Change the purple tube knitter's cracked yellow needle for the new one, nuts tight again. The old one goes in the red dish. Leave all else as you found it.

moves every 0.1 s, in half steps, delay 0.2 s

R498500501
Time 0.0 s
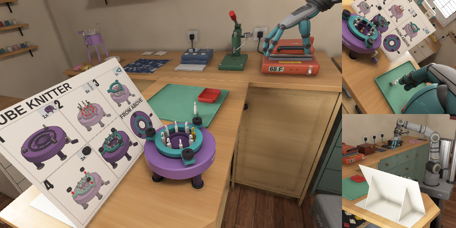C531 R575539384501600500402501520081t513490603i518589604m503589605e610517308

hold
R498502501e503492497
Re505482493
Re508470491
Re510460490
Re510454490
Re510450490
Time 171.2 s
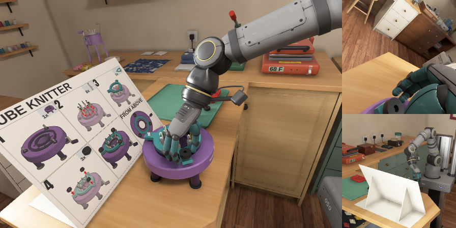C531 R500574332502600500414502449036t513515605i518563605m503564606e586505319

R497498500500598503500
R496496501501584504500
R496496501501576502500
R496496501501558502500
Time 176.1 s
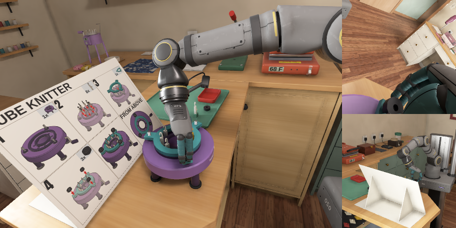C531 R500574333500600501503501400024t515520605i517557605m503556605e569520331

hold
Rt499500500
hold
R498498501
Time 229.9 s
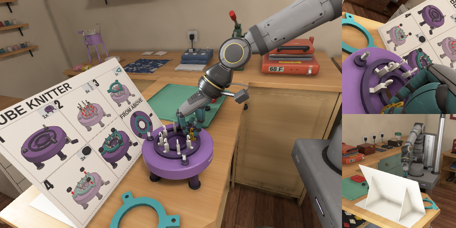C531 R505576352500600500400500491000t513530605i514549606m505537563e602500343

Rm500500497
Ri502487495m500500497
hold
Rm500500497
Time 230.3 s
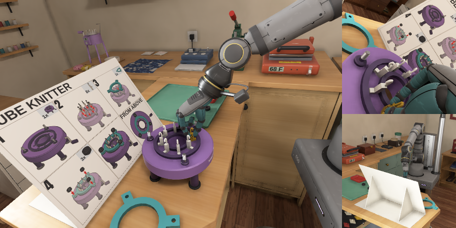C531 R505576352500600500400500491000t513531604i513548605m505537560e602500343

hold
hold
R500496500m500500498
R500494500
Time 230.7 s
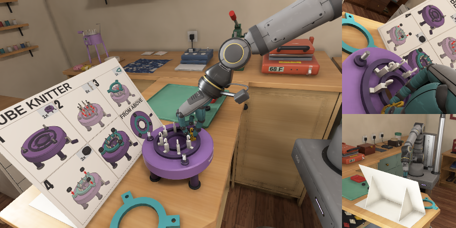C531 R505576352500600500400500491000t513532604i514548605m505537556e602500343

R500490500
R501490502m500501498
R500488503
R500488503
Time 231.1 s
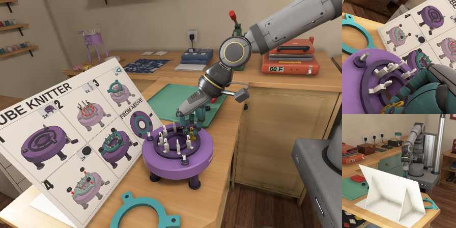C531 R505575352500600500400500491000t513532604i514548605m505537554e603500343

hold
hold
R498498501
hold
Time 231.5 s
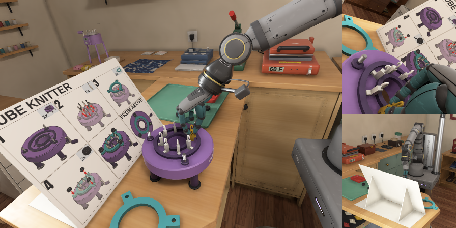C531 R505573352500600500400500491000t513532604i514548605m505538553e603500343

hold
R500494500
R500488500
R498482501
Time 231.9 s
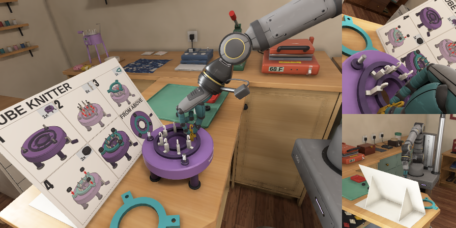C531 R505573352500600500400500491000t513532604i514548605m505538553e603500343

R498478501
R500476503
R500474503
R500472503
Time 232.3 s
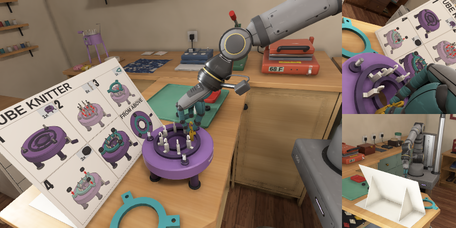C531 R505570352500600500400500491000t513532604i514548605m505538553e604500343

R500468503t503512496
R500466500
R500464500
R500474500
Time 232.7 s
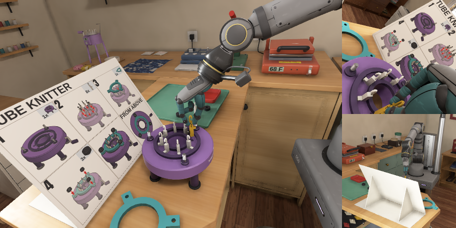C531 R505566352500600500400500491000t513532604i514548605m505538553e606499343

hold
R498494501
hold
hold
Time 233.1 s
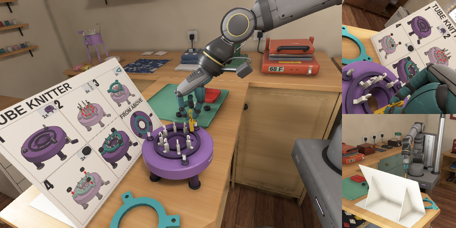C531 R505562352500600500400500491000t514531604i514548605m505538553e607499343

hold
R500488500
R500476500
R497462500
R498458501499502498500
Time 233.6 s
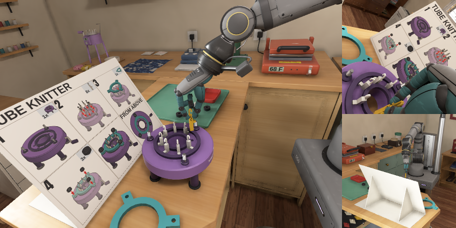C531 R505561352500600500400500491000t514531604i514548605m505538553e607499343

R500468510494506499500
R505482522490510500500
R511494545487514500500
R516500564487516500500
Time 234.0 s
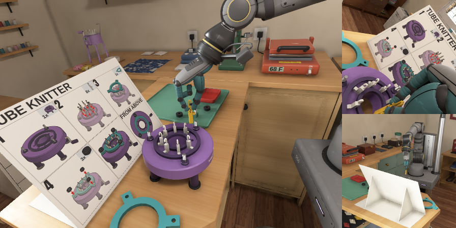C531 R505555352500600498400500493000t514531604i514548605m505538553e608499343

R522502583487516500500
R524502599487516500500
R527502612486516501500
R528504622486516501500
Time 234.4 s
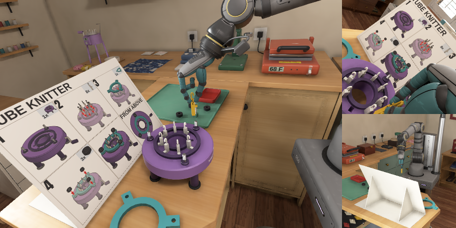C531 R508555362499600491400500502000t514531604i514548605m505538553e609499344

R528504625486516501500
R529504624487516500500
R531506620487516500500
R530508612487516500500
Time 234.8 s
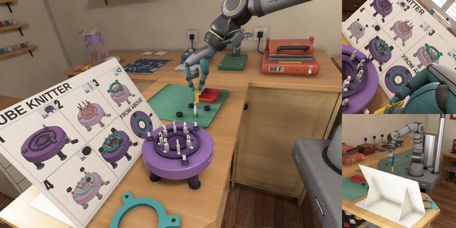C531 R513555381498599483401499511000t514531604i514548605m505538553e606500345

R531510607486516501500
R533512603485516504500
R534514604484516506500
R535516606482516507500
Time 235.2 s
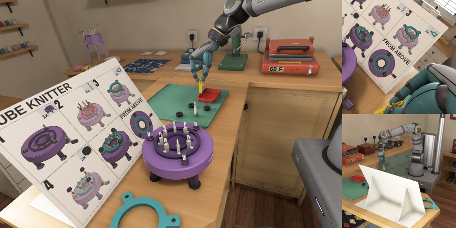C531 R518557399495597476402500520000t514531604i514548605m505538553e598501348

R535520609482516507500
R535524609482516507500e443538563
R532526608482516507500
R531530607482516507500
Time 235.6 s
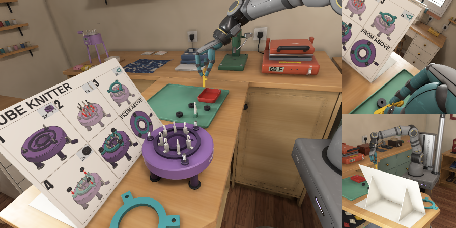C531 R524559416489594467404499528000t514531604i514548605m505538553e589505355

R530532602484516508500
R530538597484516508500
R528540588484514508500
R528544581482514507500
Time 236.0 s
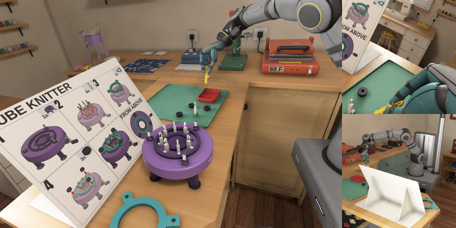C531 R529564433482589459407499537000t514531604i514548605m505538553e582512368

R523546569482516507500
R520550556482516507500
R514558543485512507500
R508566532488508507500
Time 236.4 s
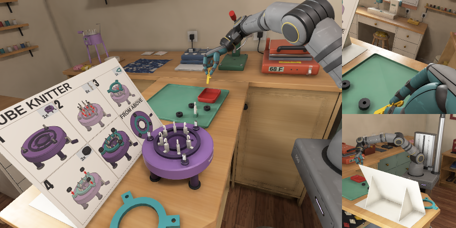C531 R533571446475584452410499544000t514531604i514548605m505538553e581522381

R505572522491504505500
R503570516493502504500
R502560509
R499546506497500503500e494530515
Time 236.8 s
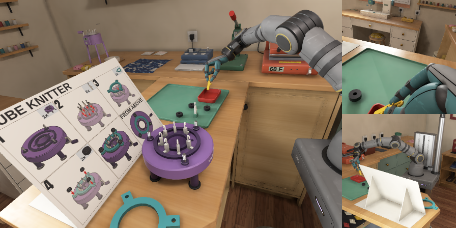C531 R535581451470580447412499548000t514531604i514548605m505538553e582529388

hold
R500514500
hold
hold
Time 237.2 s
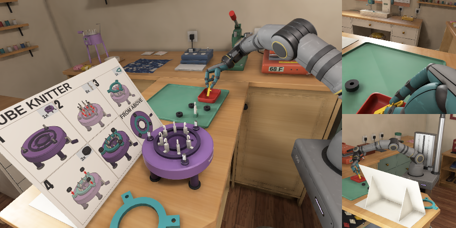C531 R535588452469578445412499548000t514531604i514548605m505538553e581534391

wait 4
R499498498
hold
hold
hold
R499506498
R499512498
R500518500
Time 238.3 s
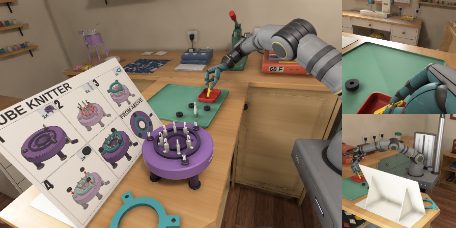C531 R535589452469578446412499548000t514531604i514548605m505538553e581534391

R501518502
R501514502
hold
hold
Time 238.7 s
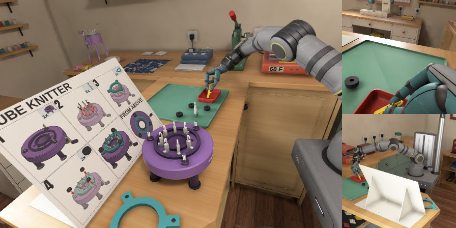C531 R535591452469578446412499548000t514531604i514548605m505538553e581535391

R500500500
hold
hold
Rt501506498i501493498
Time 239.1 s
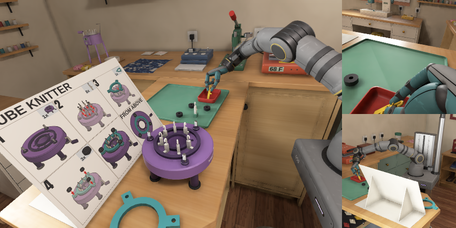C531 R535592452469578446412499548000t514531604i514548605m505538553e581536391

Rt499500500i500499500
Rt500499500i500501500
Rt500498500i500501500
Rt501498500i500502500
Rt501497500i500503500
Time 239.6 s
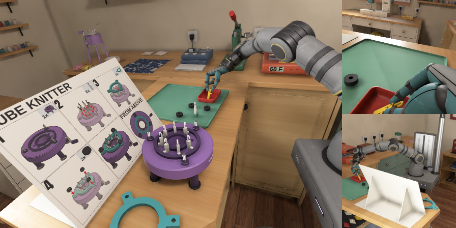C531 R535592452469578446412499548001t513530605i514549606m505538553e581536391

Rt500492500i499508500m500499503
hold
Rt499495500m500499506
Rm500500504
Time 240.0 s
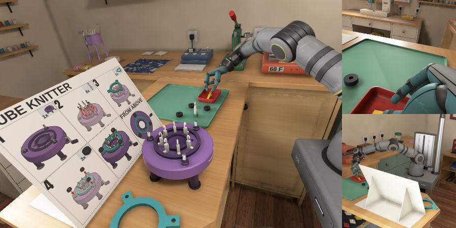C531 R535592452469578446412499548008t514525605i514554606m505537554e581536391

Rm500500503
Rm500500502
Rm500500502
Rm500500502
Rm500500502
Rm500500502
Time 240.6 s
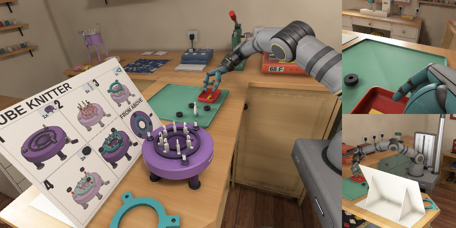C531 R535592452469578446412499548013t513521605i513558606m505537560e581536391

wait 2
R497490497502496499500
R498478494506494498500
R497460490512490493500
R496450485516484492500
R492446481522476492500
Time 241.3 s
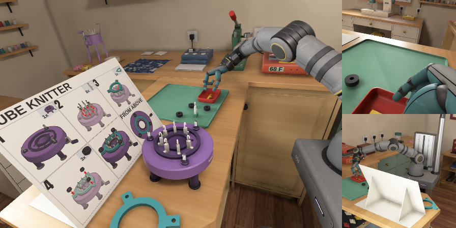C531 R535591452471579446412499547013t513521605i513558606m505536562e581535391

R491452476525468495500
R488458473526464497500
R487464469524460498500
R485468466523458499500
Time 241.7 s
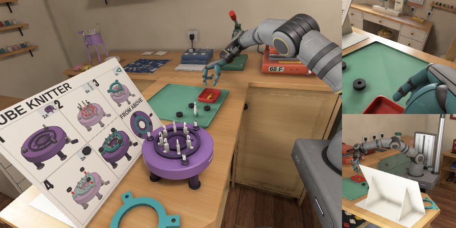C531 R535583449480585452407498536013t513521605i513558606m505536562e580531388

R484470464523458499500
R482474463523458499500
R481476461524458501500
R479480458524456501500
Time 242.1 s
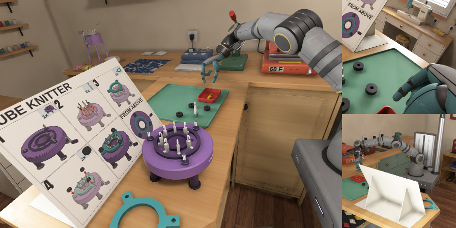C531 R533578444491592461401496514013t513521605i513558606m505536562e579528385

R477482457523456499500e483486473
R476486458523458499500
R476488458523458499500
R479490458524458501500
